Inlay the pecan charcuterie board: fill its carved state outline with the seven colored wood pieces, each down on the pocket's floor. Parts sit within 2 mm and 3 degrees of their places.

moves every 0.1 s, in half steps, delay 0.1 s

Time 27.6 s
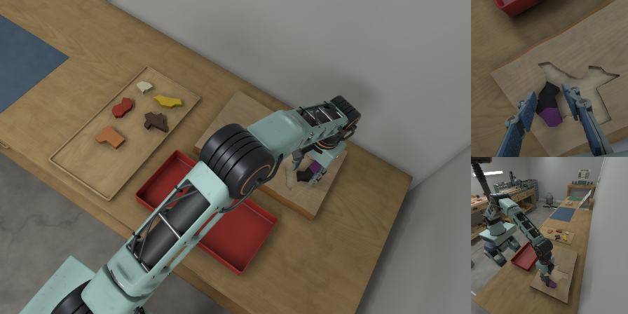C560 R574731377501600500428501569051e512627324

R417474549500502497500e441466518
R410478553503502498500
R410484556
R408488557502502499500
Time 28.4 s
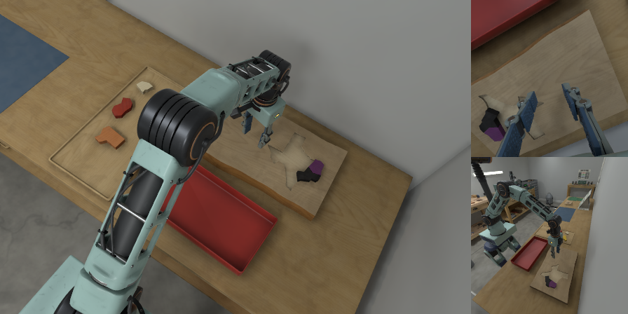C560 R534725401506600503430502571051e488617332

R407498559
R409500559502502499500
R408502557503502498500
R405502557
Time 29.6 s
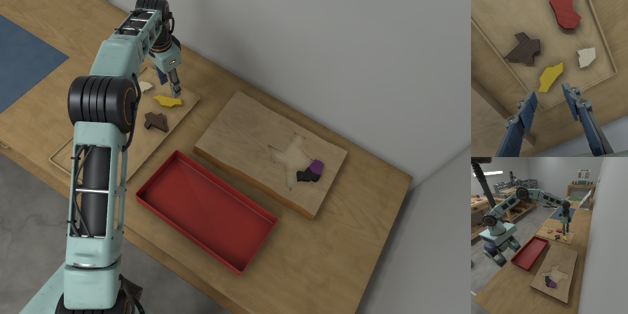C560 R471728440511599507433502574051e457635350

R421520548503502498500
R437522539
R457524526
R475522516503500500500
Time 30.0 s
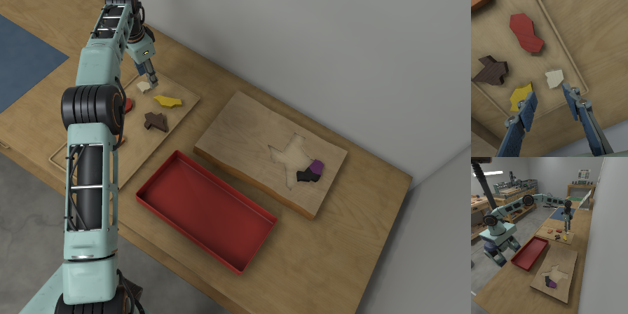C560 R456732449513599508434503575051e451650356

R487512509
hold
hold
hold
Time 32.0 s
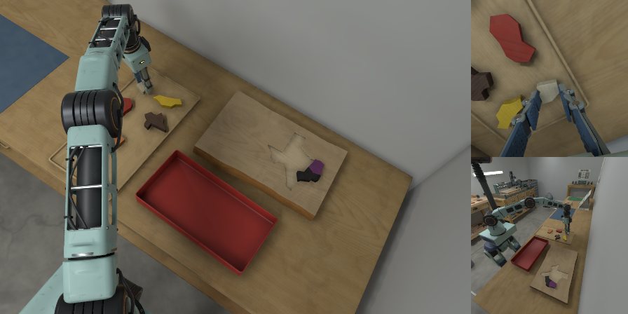C560 R455742449513599510434501575036e449653356

hold
R500488500
R500474500
R500458500
R500454500
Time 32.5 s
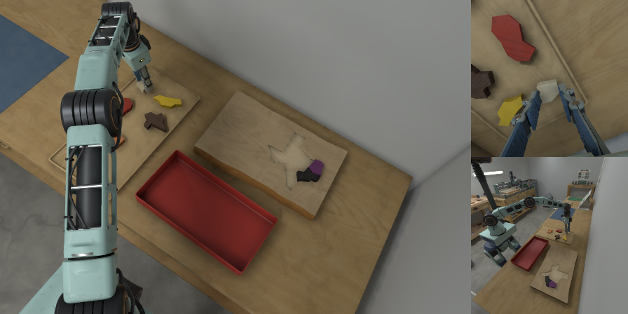C560 R455738449513599510434501575036e449651356

R500470500
hold
R501500502
hold
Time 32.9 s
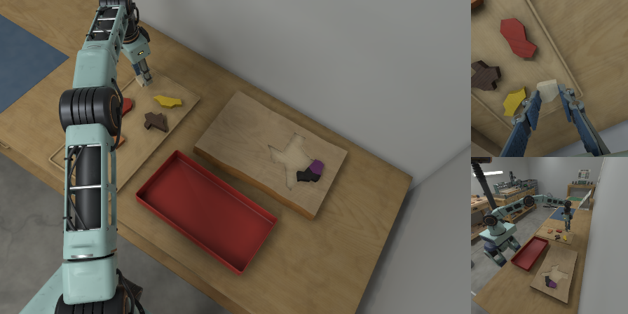C560 R455733450513599510434501575036e449650355

hold
hold
R518488491500492500500
R540476480500484500500
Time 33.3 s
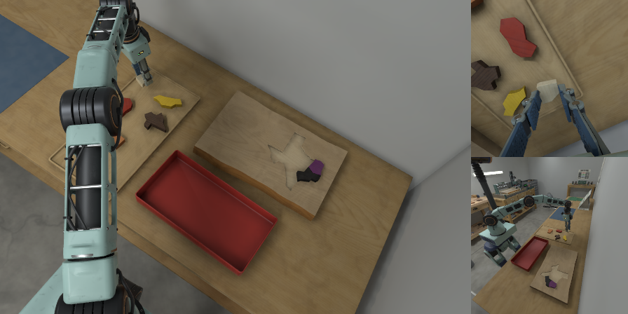C560 R456732449513599510432502573036e450647355

R565470467500474503500
R584476458498468501500
R593480454500466500500
R594484456500464500500
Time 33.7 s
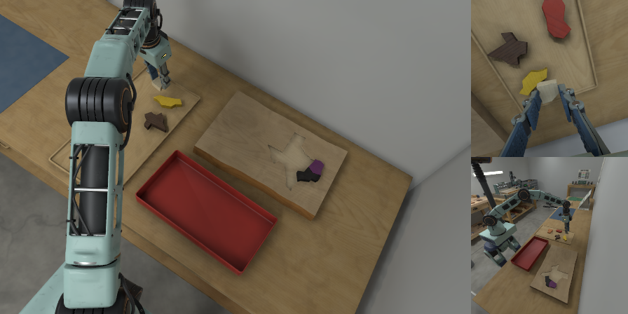C560 R474727441510599513417501556035e460631347

R590488457497464500500
R592492457497466500500
R591492455500466500500
R594492456500466500500
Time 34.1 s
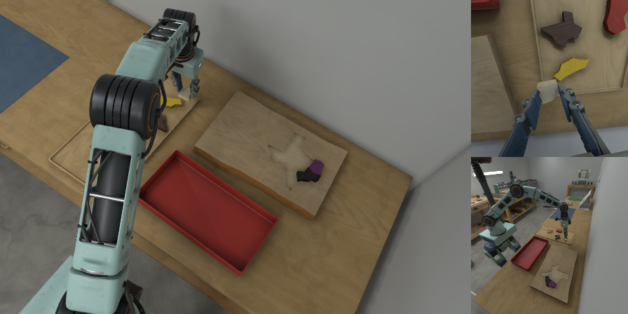C560 R494724431506599515405501532035e473622340

R596494455498464501500
R594496456498464501500
R591498455500466500500
R594498453499466498500
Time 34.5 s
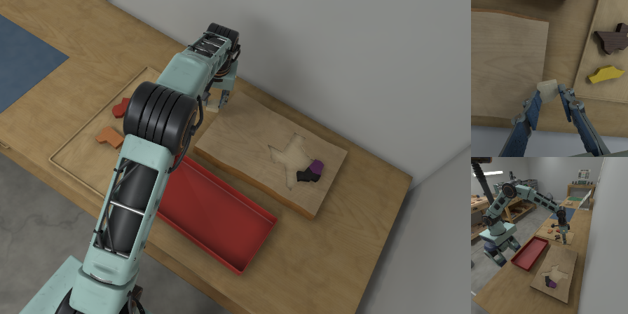C560 R514723421502599516400501505035e487619333

R594498456499464498500
R592498457500464500500
R594500453500466500500
R596502452500466500500
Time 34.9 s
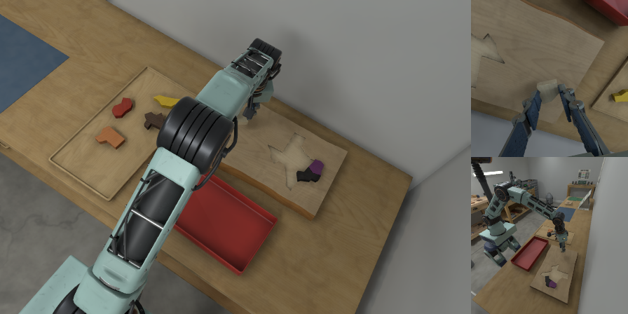C560 R535723411498599515402501478035e501621327

R594504456500464500500
R594508456500464500500
R592510457500466500500
R591512455500464500500
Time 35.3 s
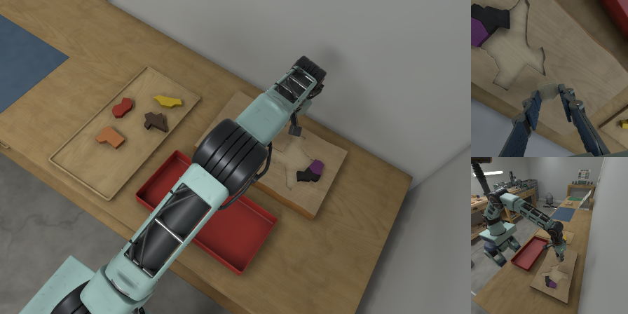C560 R556724401493599514412501453035e514627322

R590514457500464500500
R585516460502466499500
R574518466500470497500
R555520474499474498500
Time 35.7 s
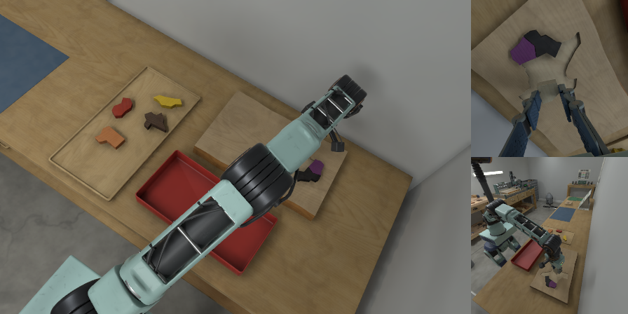C560 R574728392490599512427501432035e525639320

R535520484499480498500
R522518489500486500500
R511510495
hold
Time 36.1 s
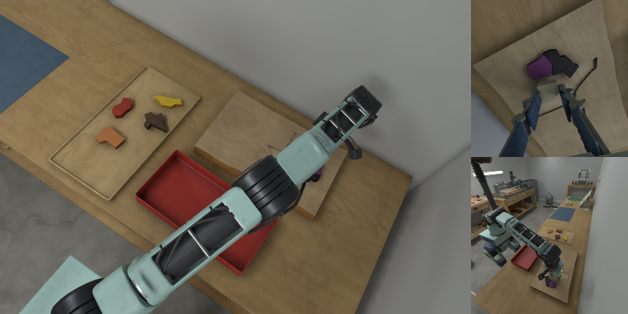C560 R580731389488599511435501424036e528646320

R500500500
hold
hold
R501502502502498499500
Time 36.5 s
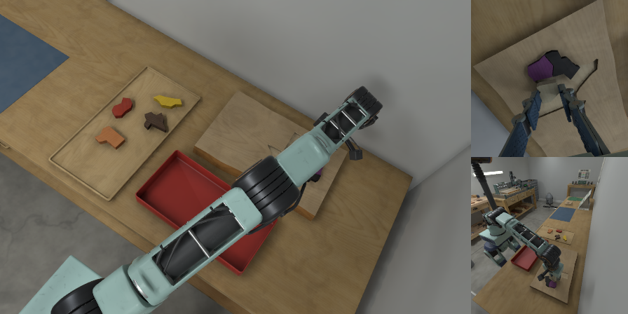C560 R580731389488599511435501424036e528645320

R504504505
R502508503
R500512503
R500514500
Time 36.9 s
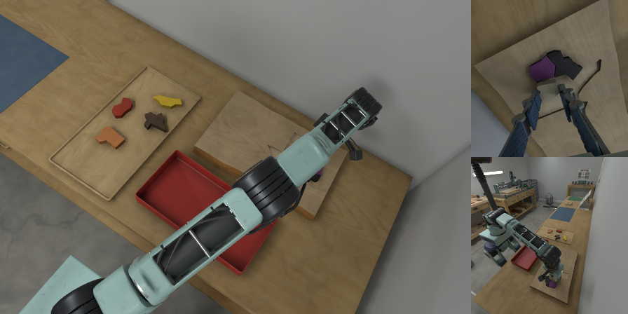C560 R580733390489599511436501423036e528647320

R502514499
R502512499
R500508500
R503506500
